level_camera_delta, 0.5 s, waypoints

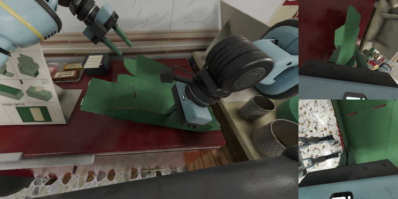R 51 299 156, -44 90 -3, -6 0 100, 3. L -94 211 407, 61 79 3, 79 -61 4, 44. Base. Head -8 52. Camera 423, 0 79 61, 100 0 0

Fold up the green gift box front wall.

R507492501499501507498 L500500500 B500500500
